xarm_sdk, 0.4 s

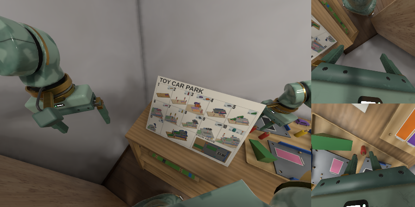R 310 -592 83, 0 0 -100, 100 1 0, 36. L 386 138 263, -1 -1 -100, -1 100 -1, 110. Base. Head -15 47. Camera 169 -20 531, 67 -17 -73, -25 -97 0
right.set_servo_cartesian([310.1, -591.6, 83.4, -179.8, 0.3, 90.5])
right.set_gripper_position(276)
left.set_servo_cartesian([386.3, 138.4, 263.2, -179.7, -0.3, -179.5])
left.set_gripper_position(850)
base.move(0.0, 0.0, 0.0)
head.move(-14.7, 46.5)

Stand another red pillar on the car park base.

right.set_servo_cartesian([310.8, -592.0, 47.0, -179.9, 0.3, 90.1])
left.set_servo_cartesian([386.5, 138.3, 263.2, -179.7, -0.4, -179.5])
base.move(-0.1, 0.0, 0.0)
